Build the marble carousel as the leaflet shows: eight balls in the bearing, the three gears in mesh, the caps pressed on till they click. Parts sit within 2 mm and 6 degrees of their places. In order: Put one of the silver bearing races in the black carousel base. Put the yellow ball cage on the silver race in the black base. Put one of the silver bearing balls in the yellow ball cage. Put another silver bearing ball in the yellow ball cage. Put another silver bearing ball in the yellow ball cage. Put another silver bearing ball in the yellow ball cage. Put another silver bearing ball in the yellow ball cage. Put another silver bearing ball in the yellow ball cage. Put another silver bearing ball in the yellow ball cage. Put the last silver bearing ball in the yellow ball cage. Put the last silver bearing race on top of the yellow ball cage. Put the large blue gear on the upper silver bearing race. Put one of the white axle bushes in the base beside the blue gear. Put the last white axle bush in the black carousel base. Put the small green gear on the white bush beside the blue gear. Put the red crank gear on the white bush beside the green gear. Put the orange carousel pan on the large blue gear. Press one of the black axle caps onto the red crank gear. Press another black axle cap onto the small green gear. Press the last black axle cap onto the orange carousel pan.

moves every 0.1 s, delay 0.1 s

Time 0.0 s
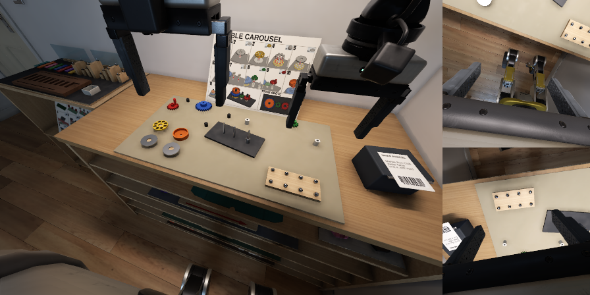C547 R548551308499600500403499524110e607515270 L486532305500600500597500476110e417499306 E514547

hold
B500500502
B500500507
B500500515
B500500523
B500500530
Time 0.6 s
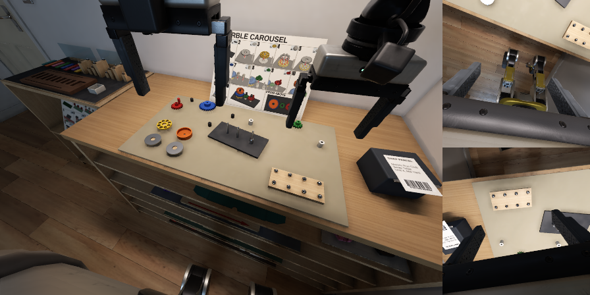C547 R548551308499600500403499524110e608515269 L486532305500600500597500476110e418499307 E514547

R499500500 B500500536
L499500500 B500500543
B500500549
B500500555
B500500560
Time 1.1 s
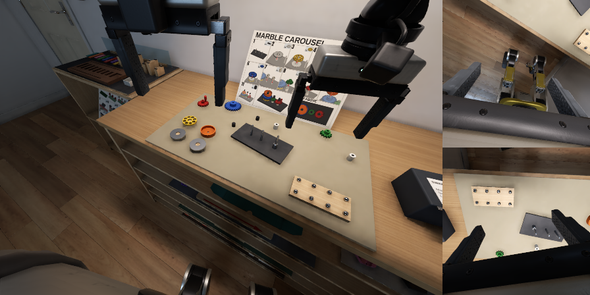C547 R548551308499600500403499524110e608515268 L486532305500600500597500476110e419499308 E514547

B500500565
B500500569
R499500501 B500500573
B500500576
R500500500 B500500578
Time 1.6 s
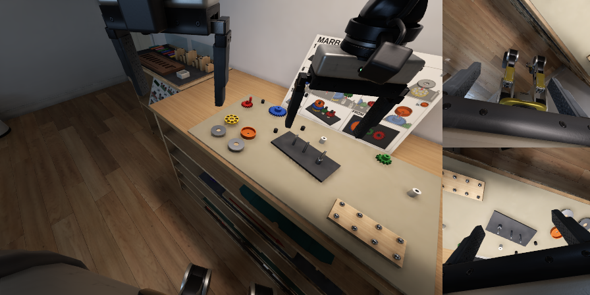C547 R548551308499600500403499524110e608515267 L486532305500600500597500476110e420499308 E514547

B500500580
B500500581
B500500581
B500500581
B500500580
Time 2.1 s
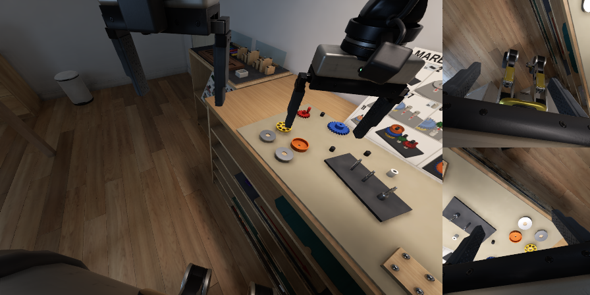C547 R548551308499600500403499524110e608515267 L486532305500600500597500476110e420499308 E514547

B500500579
B500500576
B500500573
B500500570
B500500566
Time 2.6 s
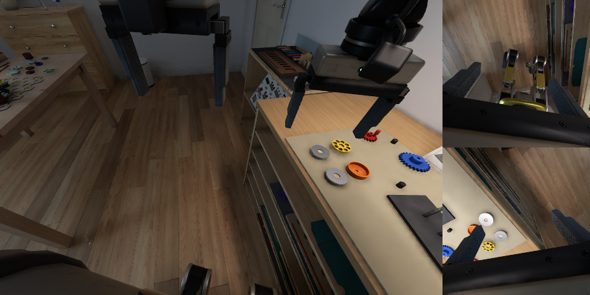C547 R548551308499600500403499524110e608515267 L486532305500600500597500476110e420499308 E514547

B500500561
B500500555
B500500549
B500500544
B500500538
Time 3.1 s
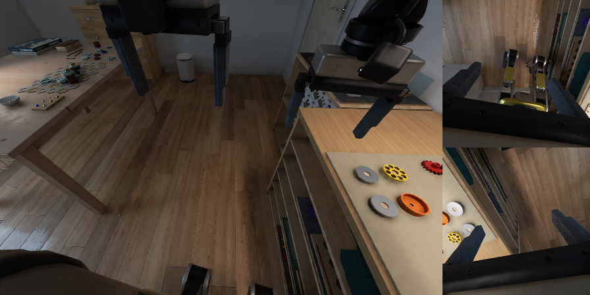C547 R548551308499600500403499524110e608515268 L486532305500600500597500476110e419499307 E514547

B500500530
R501500499 B500500523
L501500500 B500500516
B500500509
B502500503
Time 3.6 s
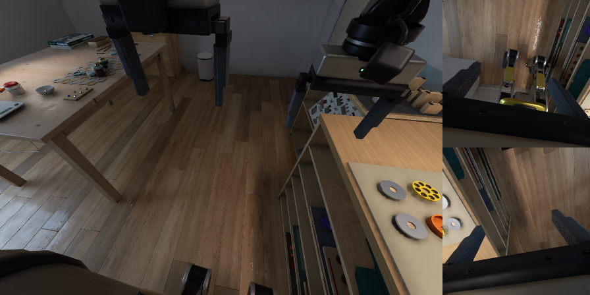C547 R548551308499600500403499524110e607515270 L486532305500600500597500476110e418499306 E514547

B509500500
B520500499
B531500500
B541500500
B549500500
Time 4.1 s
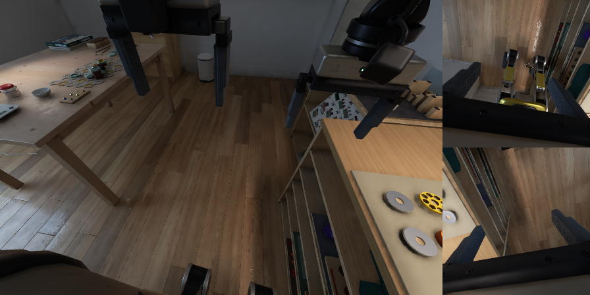C547 R548551308499600500403499524110e607515268 L486532305500600500597500476110e417499304 E514547

B556500500
B561500500
B563500500
B564500500
B564500500
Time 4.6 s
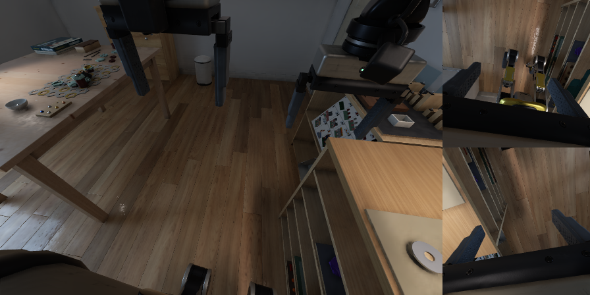C547 R548551308499600500403499524110e606515267 L486532305500600500597500476110e416499302 E514547

B561500500
B556500500
B550500500
B542500500
B533500500
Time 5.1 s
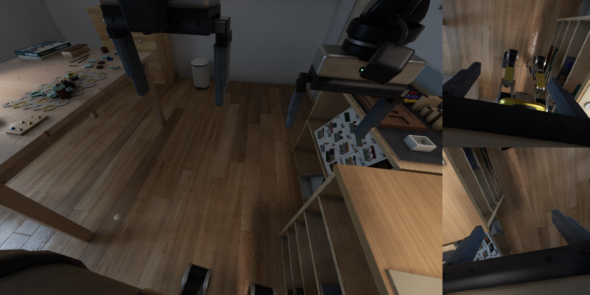C547 R548551308499600500403499524110e606515268 L486532305500600500597500476110e417499303 E514547

B522500500
B511500500
B503500498
B500500491
B499500481
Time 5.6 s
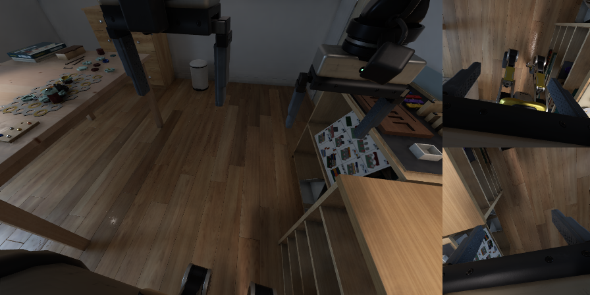C547 R548551308499600500403499524110e607515271 L486532305500600500597500476110e417499306 E514547

B500500471
R501500500 L501500500 B500500462
R501500500 B501500454
L501500500 B501500446
R501500500 B500500439
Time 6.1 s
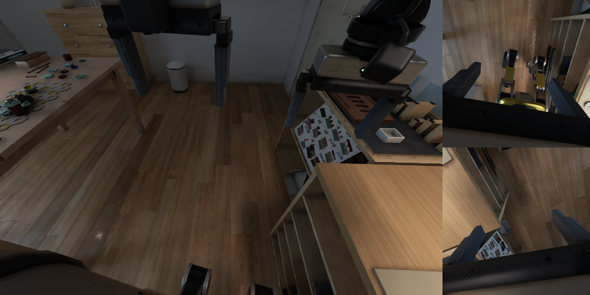C547 R548551308499600500403499524110e606515272 L486532305500600500597500476110e416499304 E514547

B500500434
B500500429
B500500425
R500500499 B500500423
B500500422
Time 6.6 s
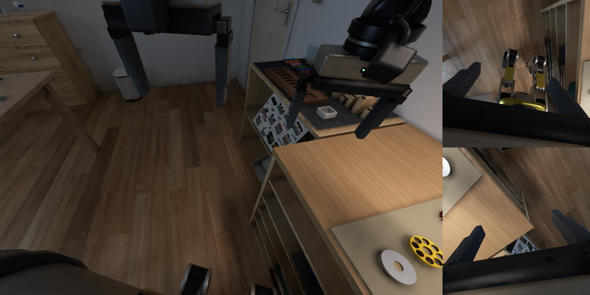C547 R548551308499600500403499524110e606515273 L486532305500600500597500476110e415499303 E514547

R500500500 B500500422
B500500424
B500500426
B500500430
B500500435
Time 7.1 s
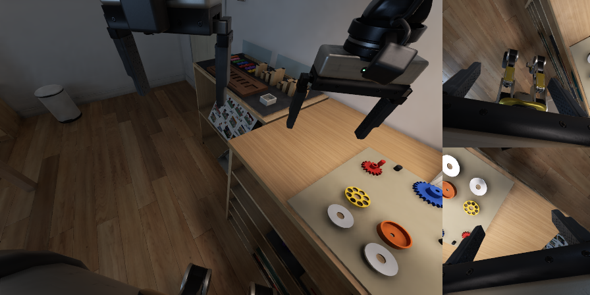C547 R548551307499600500403499524110e606515273 L486532305500600500597500476110e415499304 E514547

B500500441
B500500448
B500500457
B500500465
B500500474
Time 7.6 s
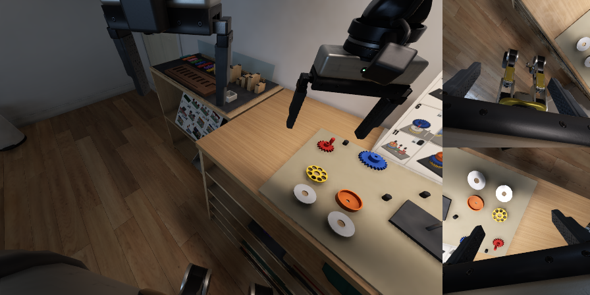C547 R548551308499600500403499524110e607515271 L486532305500600500597500476110e416499305 E514547

R499500500 B500500483
R499500501 L499500500
R499500501
hold
hold
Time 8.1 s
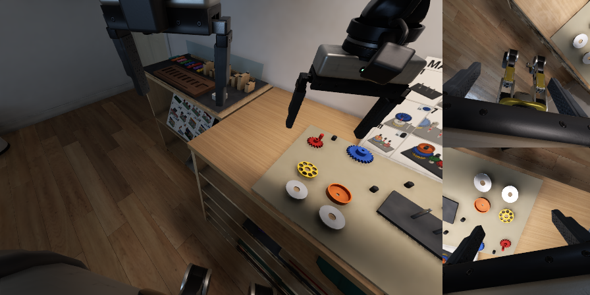C547 R548551308499600500403499524110e607515270 L486532305500600500597500476110e418499306 E514547

hold
E494500
E474500
E443499
E410498
E382498
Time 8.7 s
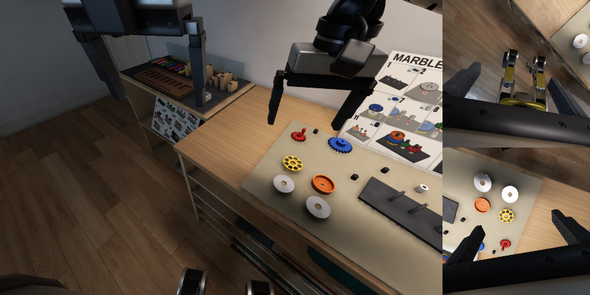C547 R531551316499600500400499504110e597515291 L471532300500600500600500496110e404499287 E502547

E366498
E363498
E373498
E396498
E429498
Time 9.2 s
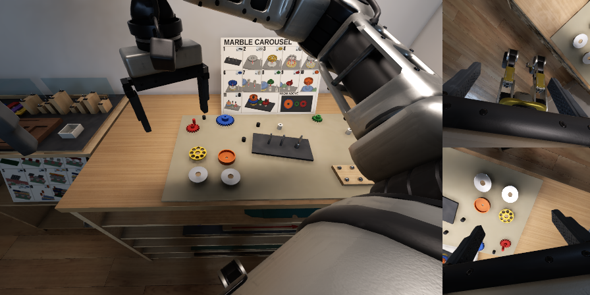C546 R469551315499600500421499439110e535515338 L433533264500600500579500561110e389499211 E462546

hold
hold
hold
hold
hold
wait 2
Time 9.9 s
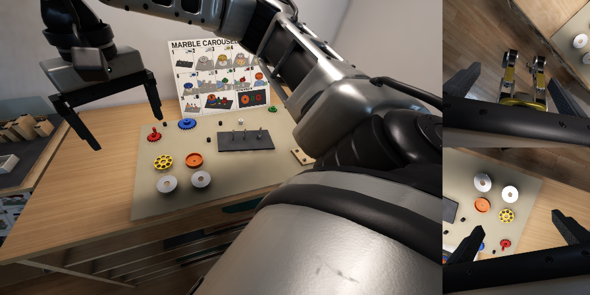C546 R458551310499600500430499429110e520515342 L429533255500600500570500571110e393499197 E454546

hold
R500501501500502500500
R501503502500505500500
R503505502500509500500
R504507503500513500500
R504509505500517500500
R505510506500520500500
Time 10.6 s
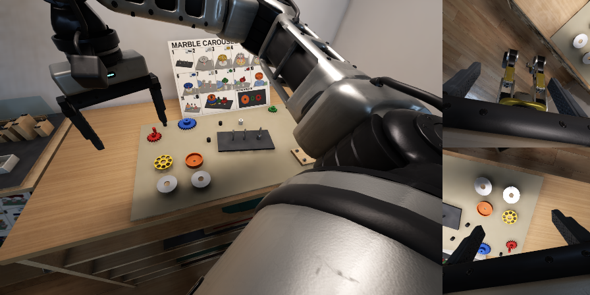C546 R459553311500600500421499439110e522516342 L429533255500600500570500571110e393499197 E454546

R507512506501522500500
R508513506501525501500e511510504
R509514506500528501500
R510516506500530500500
R511517506500532500500
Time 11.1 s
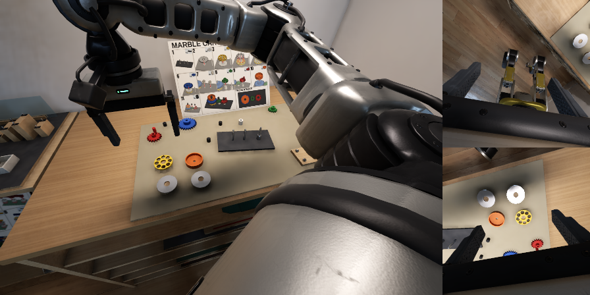C546 R463560314499600500402499480110e527520344 L429533255500600500570500571110e393499197 E454546

R511517506500534500500
R513518505500535500500
R513518504500535500500
R513517503500535501500
R514517503500535500500
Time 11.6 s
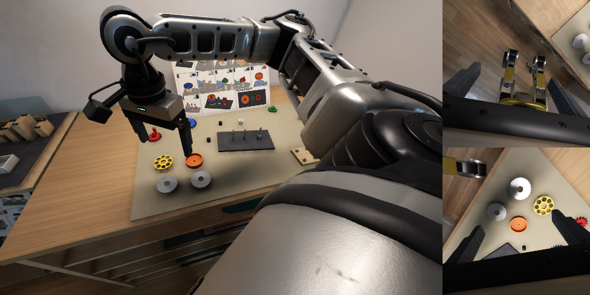C546 R469570317499600501410499544110e535524345 L429533255500600500570500571110e393499197 E454546

R515517502500535500500
R514516502500534500500
R514515501500532500500
R513514500500530500500
R513512499500529500500
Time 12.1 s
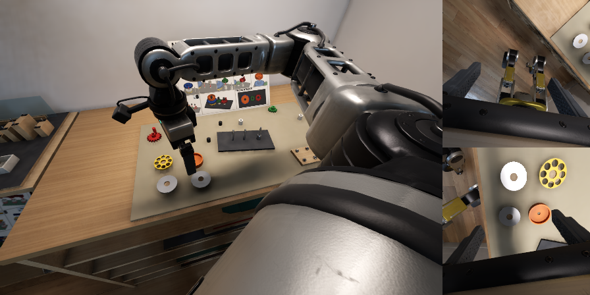C546 R477580318500600501456499590110e544529345 L429533255500600500570500571110e393499197 E454546

R512511499500526500500
R510510499499523500500
R509509499499521500500
R508508498500517500500
R507505499500513500500
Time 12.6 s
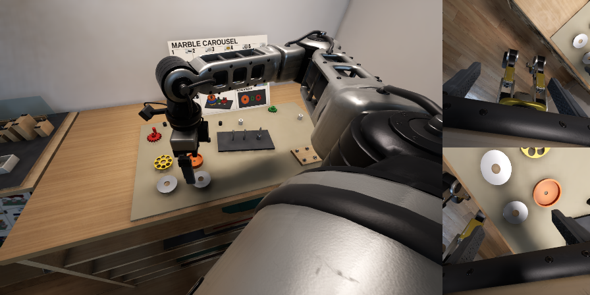C546 R484586318500600500503500600110e550532344 L429533255500600500570500571110e393499196 E454546

R505504499500510500500
R503503499500507500500
hold
hold
R500508500500500500484
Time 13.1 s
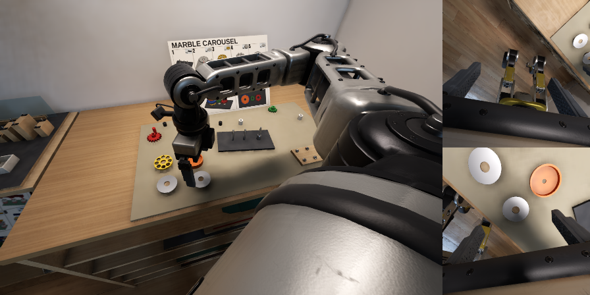C546 R486588317500600500520500598110e553533344 L429533255500600500570500571110e393499197 E454546

R500518499500500500460
R501528499500500500475
R501534499
R500528500
R500518500
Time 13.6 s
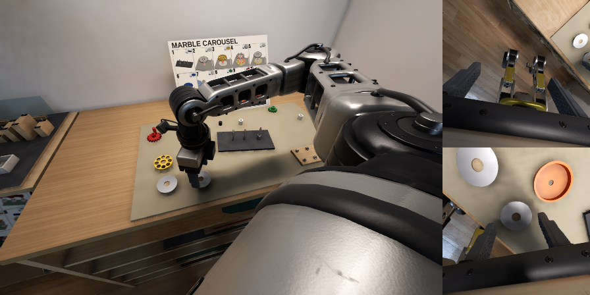C546 R486599317500600500520500598069e553537344 L429533255500600500570500571110e393499197 E454546

R500508499
R500502500
hold
hold
R500500500500500500460
R500500500500500500460
R500500500500500500460
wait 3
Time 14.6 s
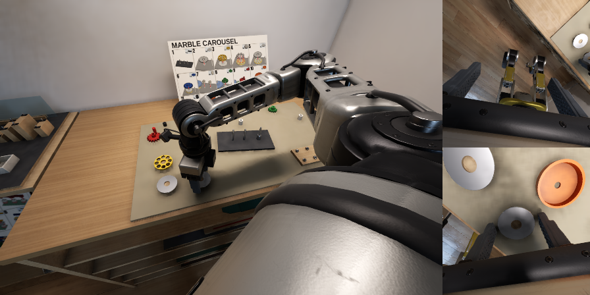C546 R486604317500600500520500598069e552539344 L429533255500600500570500571110e393499197 E454546

R500500500500500500460
R500500500500500500490
R500498500500500500490
R501488500500500500490
R502477502
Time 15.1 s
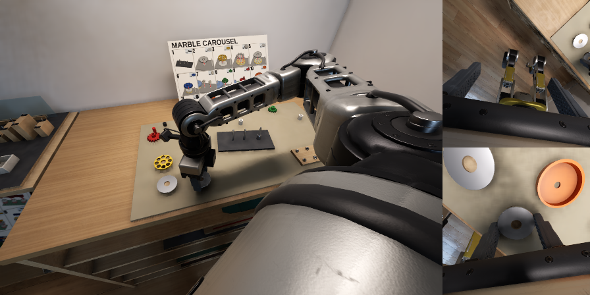C546 R486602317500600500520500598057e553538344 L429533255500600500570500571110e393499196 E454546

R508470513500498500500
R515468525500495500500
R521472535500494500500
R525477542500493500500
R527481545500492500500
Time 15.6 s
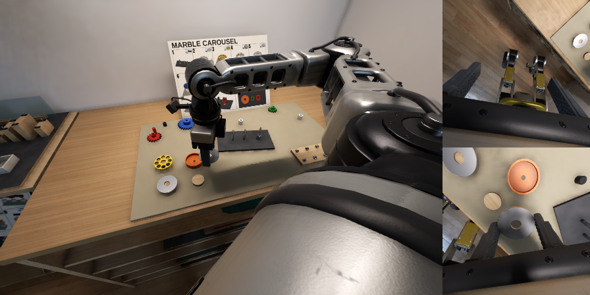C546 R494588329499600500512500599057e563533341 L429533255500600500570500571110e393499197 E454546

R528485545500491499500
R528490546501491499500
R527494545501492500500
R523497537500494500500
R516499526500495500500
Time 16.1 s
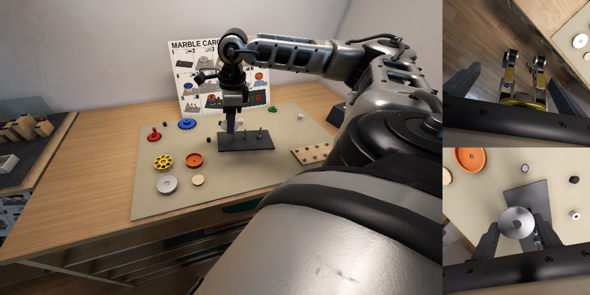C546 R509581354499600500497500600057e578531334 L429533255500600500570500571110e393499196 E454546

R508500514
hold
hold
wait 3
R499500500
hold
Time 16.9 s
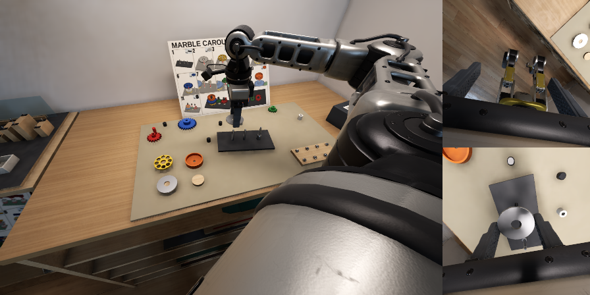C546 R512581359500600500494500600057e579531333 L429533255500600500570500571110e393499197 E454546

R499500500
hold
hold
R510502500
R523505501
R537508502
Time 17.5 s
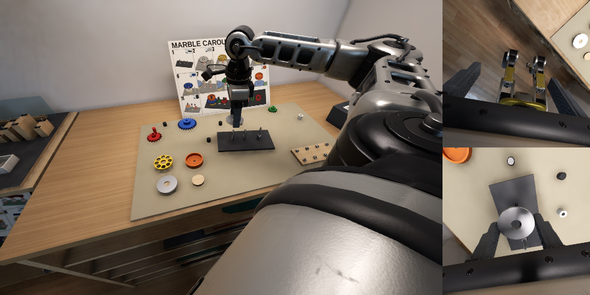C546 R514582359500600500494500600057e581531332 L429533255500600500570500571110e393499196 E454546

R546510503
R542510503
R532510502500500499500e518501482
R518515502e509502491
R506520501e502501499
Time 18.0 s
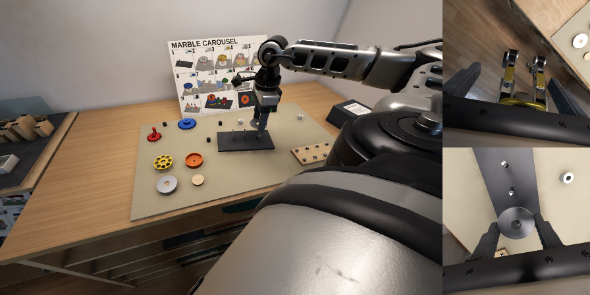C546 R534587360500600500494500600057e594530320 L429532255500600500570500571110e393499197 E454546

R500521500e499500502
R499519500e499500502
R500511500e500500501
Re500500501
R500500500
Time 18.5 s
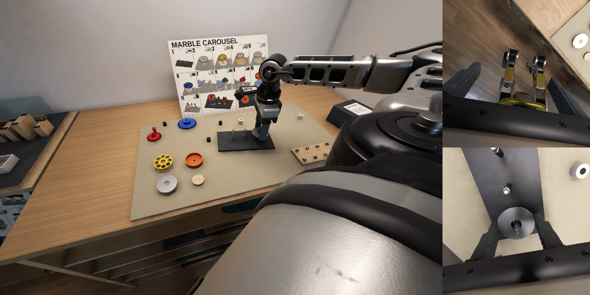C546 R536597361500600500494500600057e594531320 L429533255500600500570500571110e393499197 E454546

hold
hold
R500502500
R499505500
R499506500
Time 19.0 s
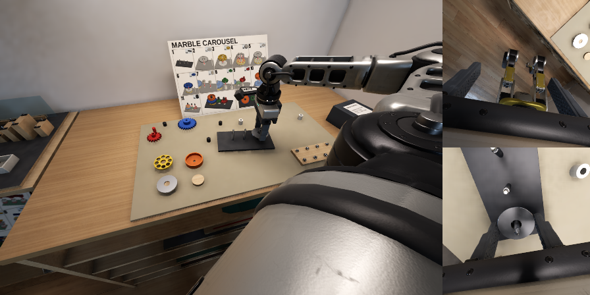C546 R536597361500600500494500600057e594531320 L429533255500600500570500571110e393499197 E454546

R500505500
R500503500
hold
hold
hold
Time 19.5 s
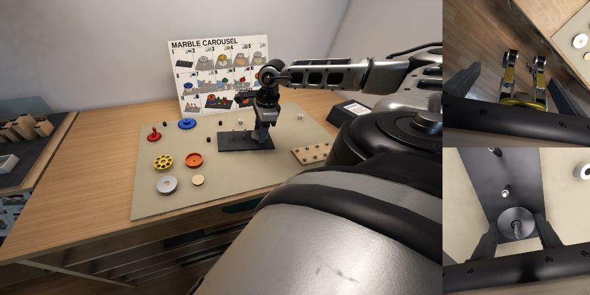C546 R536600361500600500494500600057e594531321 L429533255500600500570500571110e393499197 E454546

R500504500
R500507500
R500509500
R500509500
R500505500
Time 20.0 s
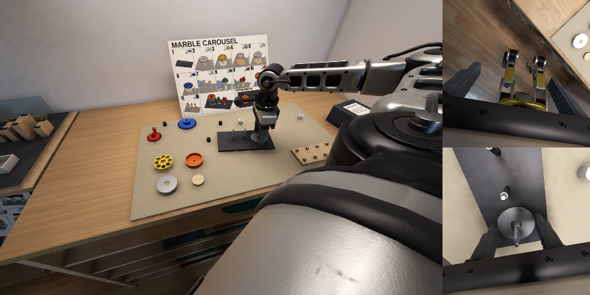C546 R536603361500600500494500600057e593531321 L429533255500600500570500571110e393499197 E454546

hold
hold
R500502500500500500514
R500502500500500500511
hold
hold
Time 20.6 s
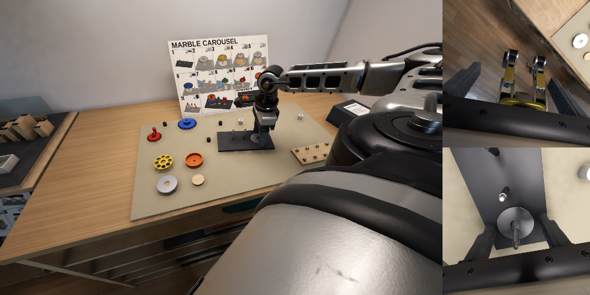C546 R535603361500600500494500600069e593531321 L429533255500600500570500571110e393499197 E454546

R500496499
R500486499
R498473500
R496462499
R487464495
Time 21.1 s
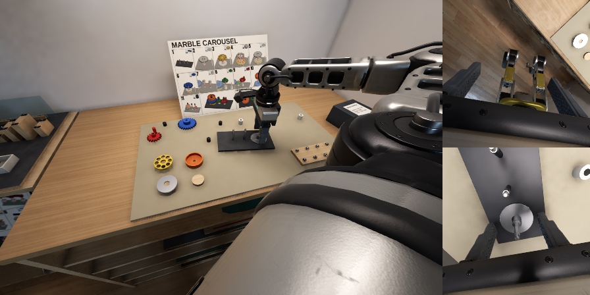C546 R535597361500600500494500600067e594531320 L429533255500600500570500571110e393499197 E454546

R471476489
R459489486
R453497484
R452501483
R451502482e465500525 Le500500501
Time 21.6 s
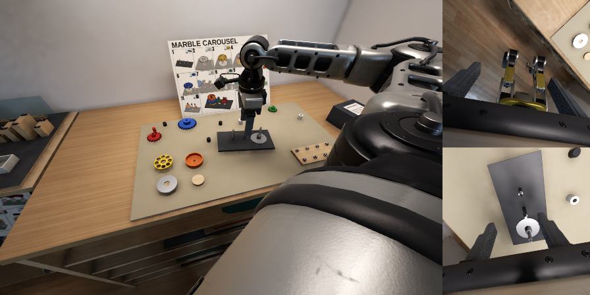C546 R518585355500600500494500600067e585531329 L429533255500600500570500571110e393499197 E454546

R451502482e462498524
R452502483
R452505483
R452506483
R452507483500500501504
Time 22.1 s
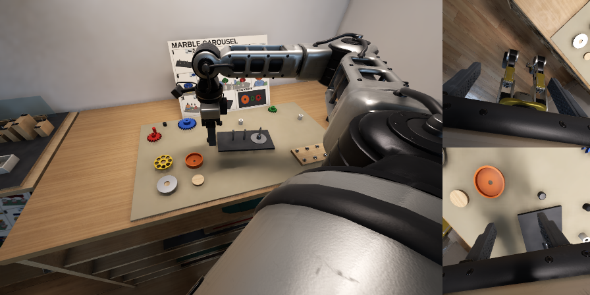C546 R491587345501600500494500600067e563532341 L429533255500600500570500571110e393499197 E454546

R452508483
R452509483501499500497
R453509483e452502502
R459508485500500501500e457502498
R469505489e470502497
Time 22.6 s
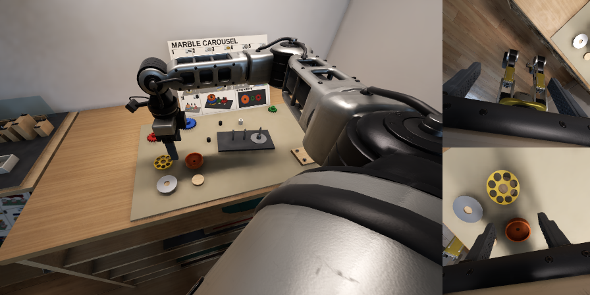C546 R464591335501600500493500600069e535534345 L429532255500600500570500571110e393499197 E454546

R482503493
R493502497
hold
hold
hold
